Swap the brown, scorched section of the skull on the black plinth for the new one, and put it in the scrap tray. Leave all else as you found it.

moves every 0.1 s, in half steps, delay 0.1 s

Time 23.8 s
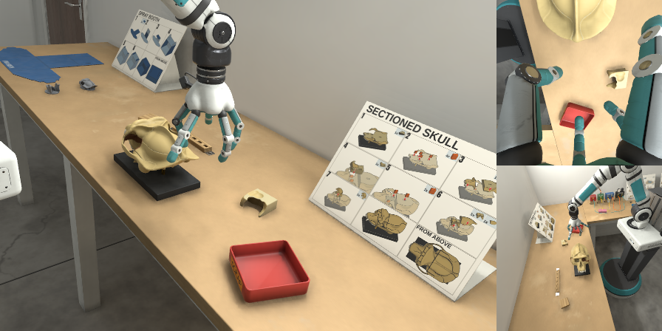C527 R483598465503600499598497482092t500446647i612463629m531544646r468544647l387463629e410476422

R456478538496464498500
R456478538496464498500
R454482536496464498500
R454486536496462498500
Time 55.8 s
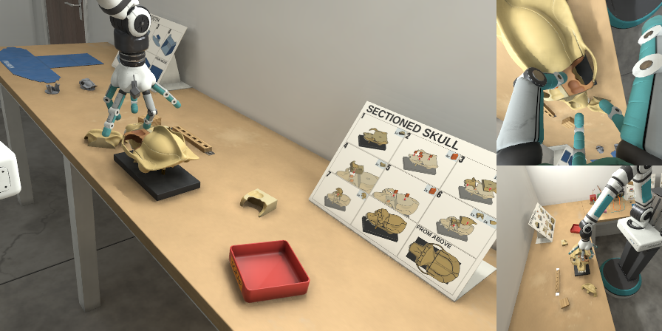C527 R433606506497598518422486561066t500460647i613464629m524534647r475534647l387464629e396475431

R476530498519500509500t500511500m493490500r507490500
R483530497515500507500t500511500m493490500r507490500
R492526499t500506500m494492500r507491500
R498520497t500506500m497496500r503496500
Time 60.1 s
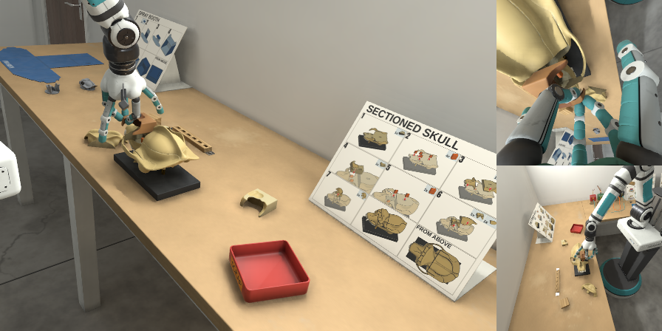C527 R428605506494595530423476559009t500489646i589471645m508511646r493512645l410471645e394473427

R498470497
R498476497
Rm498489495
hold
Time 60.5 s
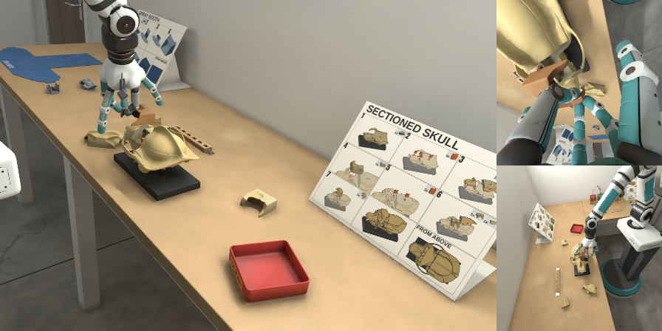C527 R427600506494595530423476559009t500489646i589471645m507511646r492511645l411471645e391471424

R500498497
R500498497502500499500
hold
Rt501512493r501495497
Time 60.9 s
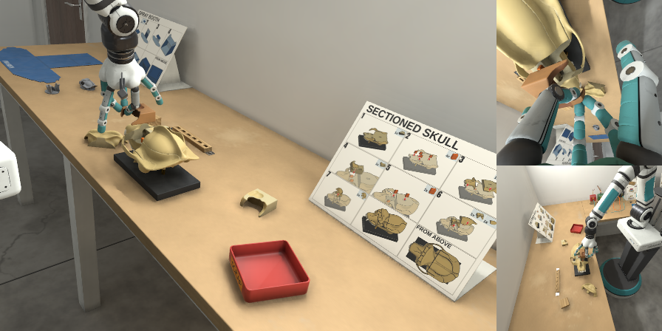C527 R428600506495595531423476559009t500489646i589471645m508511646r492512645l411471645e391471424

R501496494t501514492i501500500m497487493r502493497
R509492488500502500500t501516490m496485491r503491495
R521488477t501517490r504491495
R533482464500504500500t501517490
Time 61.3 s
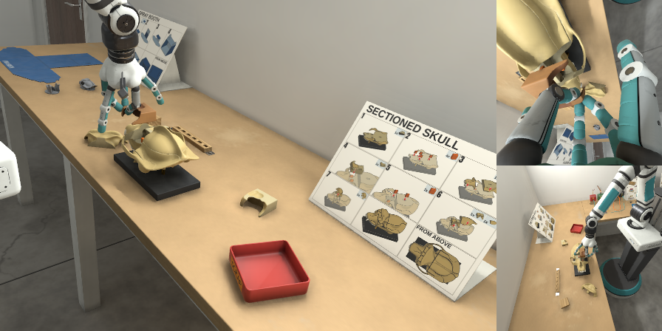C527 R430598504495595531423476560009t500489646i590471645m508510646r493511645l411471645e391471422

R544476452500506500500t501517489
R558470440500506503500
R567470433500506503500
R571478428498508501500
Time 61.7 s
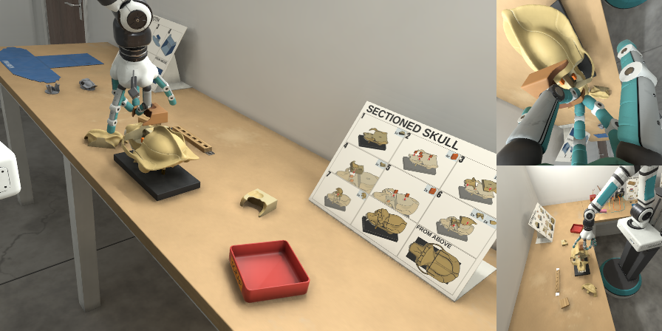C527 R441593492495595531426475563009t500489646i590471645m508510646r493511645l411471645e391469415

R573490427498510501500
R573502427500510500500
R573512427500508500500t501517489m496484491r502491495
R572522425498508501500t501517489r502491496
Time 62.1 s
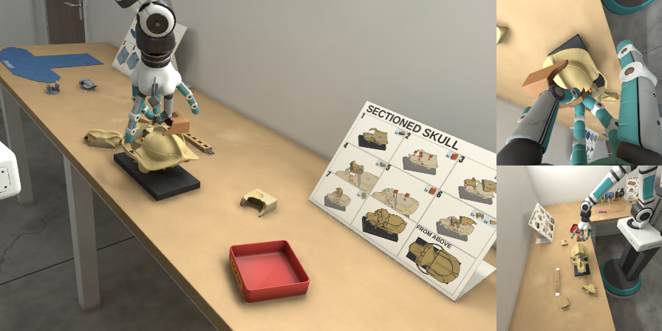C527 R455593479496595532431474567008t500489646i590471645m508510646r493511645l411471645e393469413

R571530428498508501500t501516489
R569534429498508501500t501516490
R568534430500508500500t501517489
R568536430500508500500t501517489
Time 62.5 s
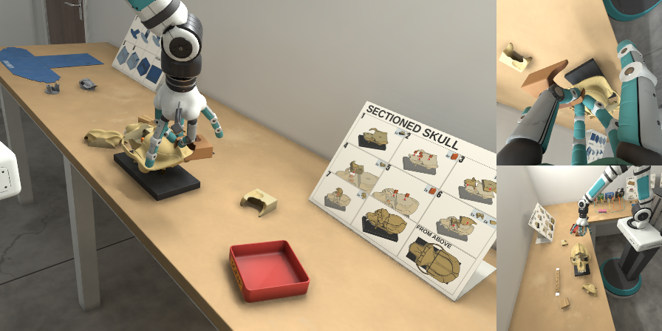C527 R472600461496595532436473572008t500489646i590471645m508510646r493511645l411471645e405472412

R568536430497508500500t501517489r502492496
R568536430497510500500t501516489
R568534430500510500500t501517489
R568534430500508500500t502517489
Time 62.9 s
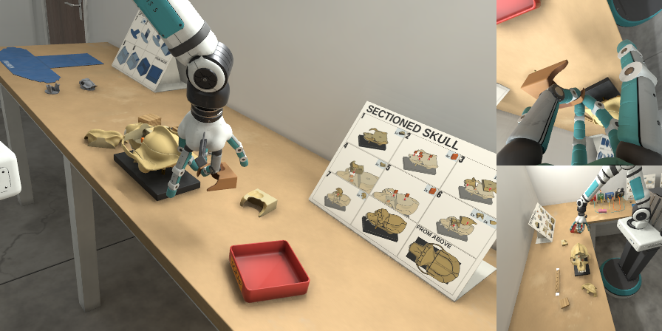C527 R488608446497595532441473576009t500489646i590471645m508510646r493511645l411471645e418478410

R566534431500508500500t502517489
R565536430498508501500t502517489
R565536430498508501500t502517489
R565534433500508500500t502517489r501492496
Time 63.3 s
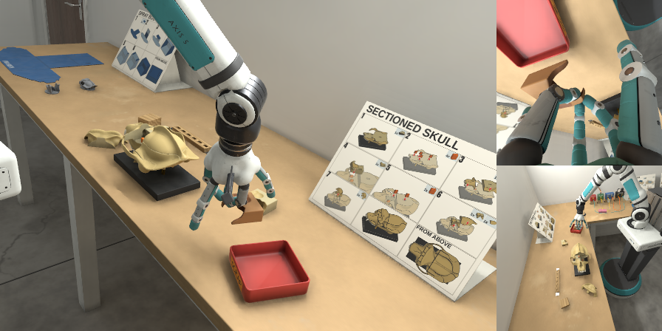C527 R501615433498595532445472579008t500489646i590471645m508510646r493511645l411471645e428484406

R563532437500508500500t502517489
R553526447499506498500t502517489
R540520456499506498500t502517489
R526512471t502517489
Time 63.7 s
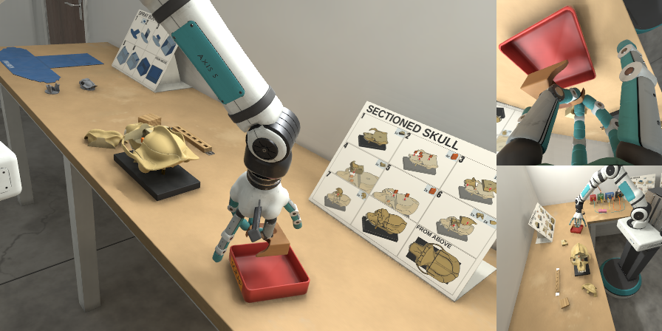C527 R513622420499595532449472581009t500489646i590471645m508510646r492511645l411471645e439493400

R514506482t502517489
R504502492t502517489
R500500497500502500500t502517489
R499498498t502517489
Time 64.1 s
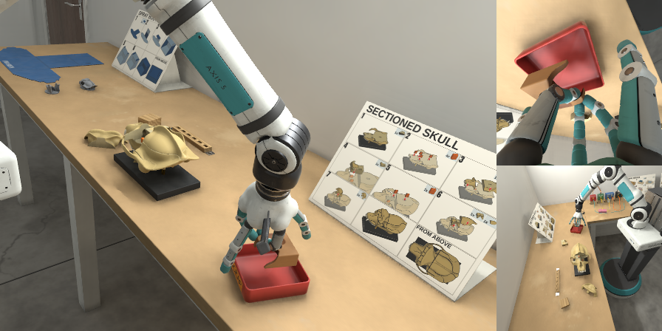C527 R517624417499595532450472582009t500489646i590471645m508510646r492511645l411471645e442496398

Rt502517489
Rt502517489
Rt502517489
Rt502517489
Rt502517489m495484490r501493497
Rt502517489
Rt502517489
Rt502517489
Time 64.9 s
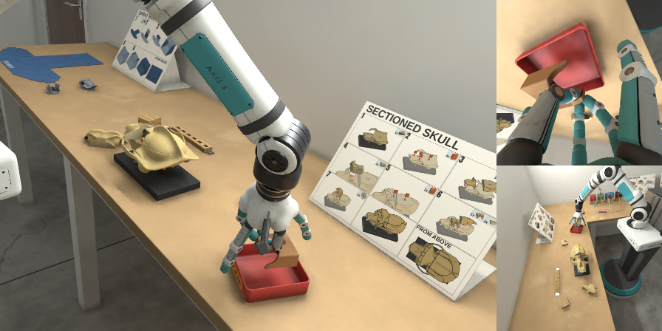C527 R517624416499595532451472582009t500489646i590471645m508510645r492511646l411471645e442496398

Rt502517489
R496498501t502517489
Rt502517489r500493497
R496496501t502517489
Rt502517489
Rt502517489
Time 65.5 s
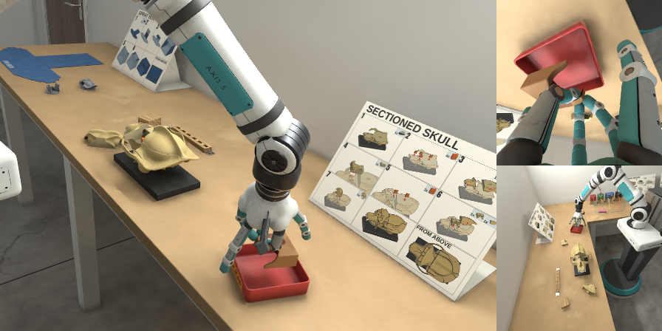C527 R516624417499595532451472582009t500489646i590471645m508510645r492511646l411471645e442496398

Rt502517489
R502504499t502517489
R505518496500498500500t502517489m495483490
R506532495501498502500t502517489
R502540496t502517489
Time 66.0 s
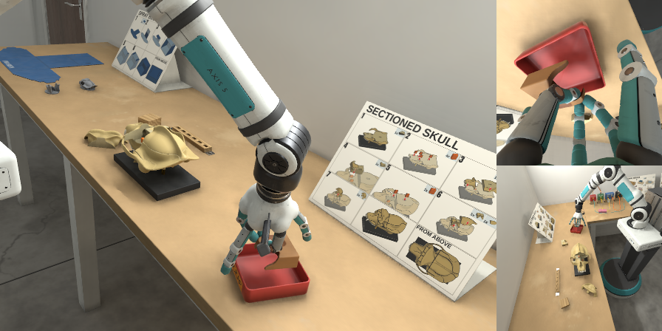C527 R517627416498595532450472582009t500489646i590471645m508510645r492511646l411471645e445499398

R500540497t502517489
R499536498t502517489
R497530500t502517489r500494497
R497520500t502517489
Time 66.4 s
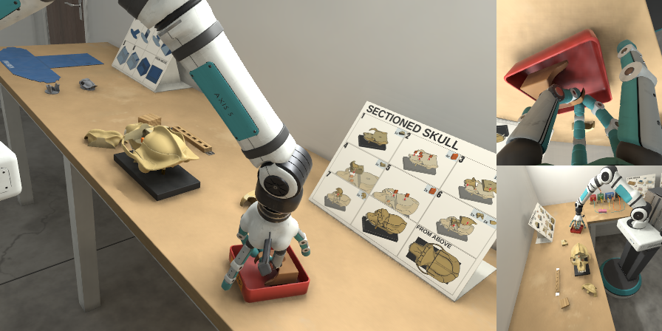C527 R518636416498595533450471582009t500489646i590471645m508510645r492511646l411471645e449504398

R497508500t502517489
Rt502517489
R496502501t502517489
Rt502517489
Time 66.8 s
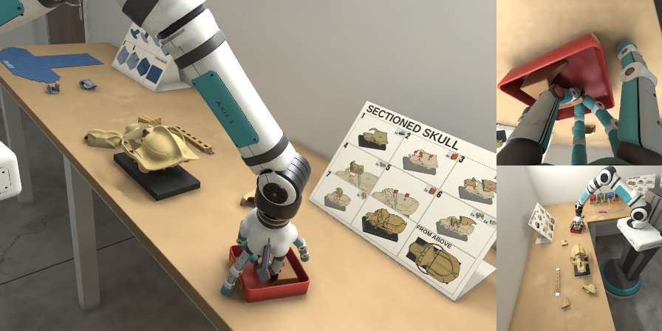C527 R518637416498595532450471582009t500489646i590471645m508510645r492512645l411471645e449505398

Rt502517489
Rt501509495m497491496r500497499
Rt500499500m500499500r500499500
Rm501500500r500501500
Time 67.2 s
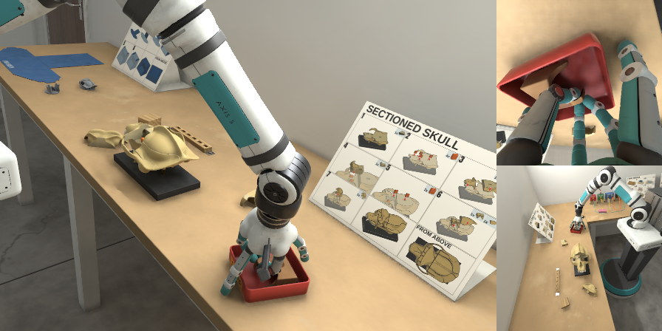C527 R518638416497595531450471582009t500489646i590471645m508511646r492512646l411471645e449505398

Rm501500500r499501500
Rt500500499m501501499
Rr499501499
Rt500495499i502499499m503504499r497504500l498500499
Rt500489500i511496494m506508501r494507501l488496493
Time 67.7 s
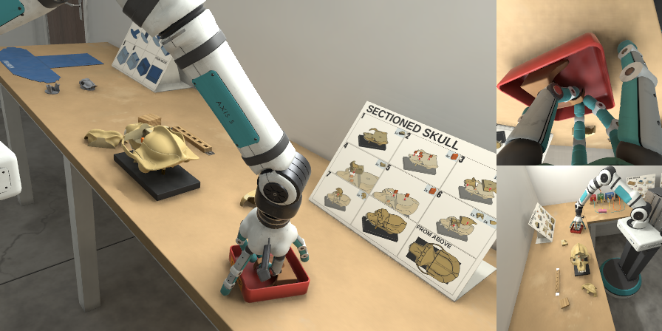C527 R518638416497595531450471582013t500486646i590471645m509512645r491513645l411471645e449505398

Ri512496493m505507501l485495491
Ri520493485r497504501l485495491
Ri517494485r499501500l488496491
Ri511496490l492497493
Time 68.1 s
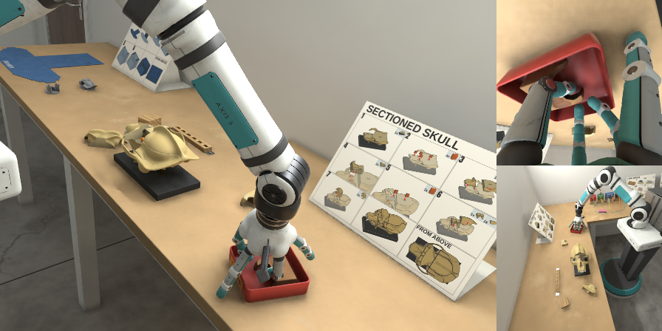C527 R518638416498595532450471582032t500476646i606466635m514519646r486519646l395466636e449505398

Ri504498496l496499497
Rl496499496
hold
Rl497499497
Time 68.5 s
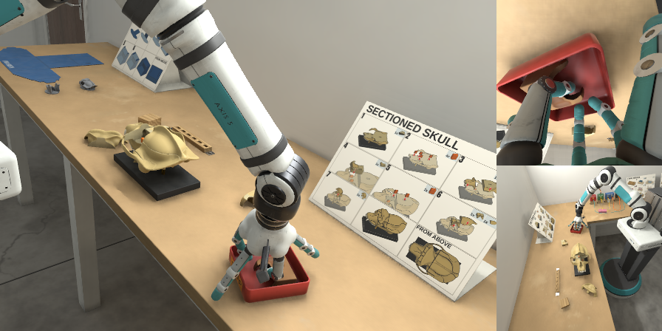C527 R518638416498595532450471582032t500476646i613463628m514519646r486519646l390464632e449505398

R497494500
R497486500
R497476500
R497468500
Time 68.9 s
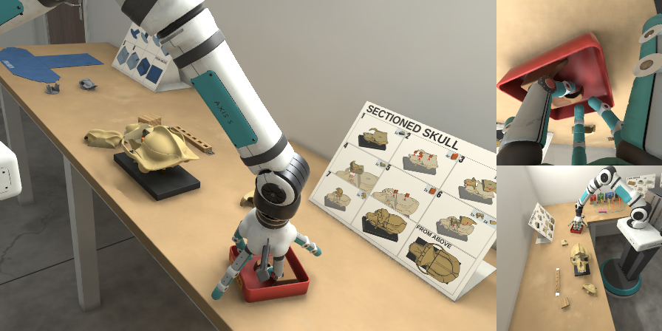C527 R518636416498595532450471582032t500476646i613463628m514519646r486519646l387464629e448503398

R497460500
R497450500
R497448500
R498452501
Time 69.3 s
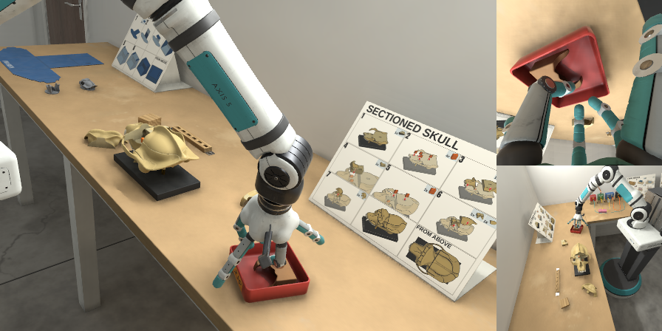C527 R518627416498595532450471582032t500476646i613463628m514519646r486519646l387463629e444498398

R498466501
hold
hold
hold
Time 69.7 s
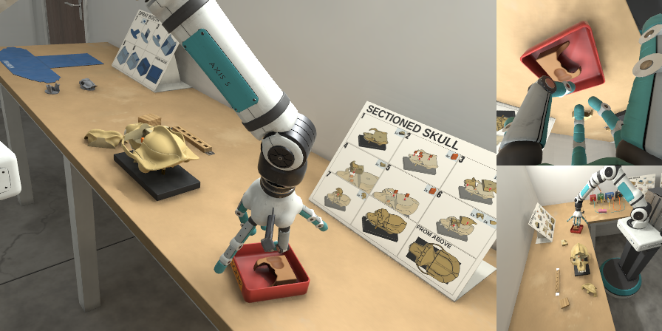C527 R518622416498595532450471582032t500476646i613463628m514519646r486519646l387463629e442496398

R497496502497498500500t500496500m502504500r497504500
R498496507492498499500t500492500m505507500r495507500
R498496511483498497500t500490500m506509500r494509500
R497498517478496497500t500489500m507510500r493510500
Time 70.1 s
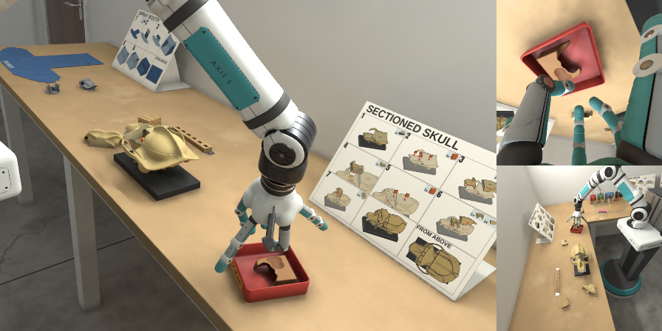C527 R518622417498595530450473582039t500472646i613463628m516522646r484522646l387463629e442496399

R497498527473494497500t500489500m507510500r493510500
R497498540470492497500t500489500m507510500r493510500
R499496566472486496500t500489500m507509500r493510500
R498496591478478497500t500489500m507509500r493510500
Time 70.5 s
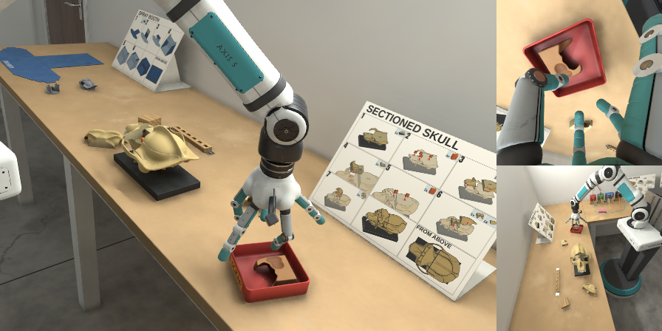C527 R518622424499600508444493583070t500456646i613463628m525535646r475535646l387463629e440495410

R495498605489474498500t500491500m506507500
R498498608496474498500
R498500606502476499500
R498500606503476498500
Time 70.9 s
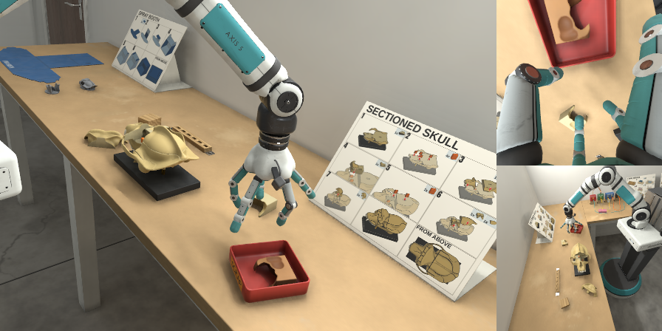C527 R518622446500600500430500571090t500446646i613463628m531543646r469543646l387463629e441499422

R498500598505476496500
R498502591505478496500
R498502576505480496500
R498500558505484496500
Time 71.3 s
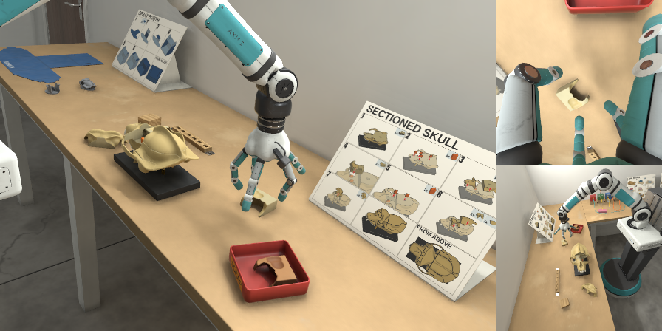C527 R519622465502600502420500560091t500446646i613463628m532543646r469543646l387463629e441502429

R498498538504490499500
R498500521
R500498510502498499500
hold
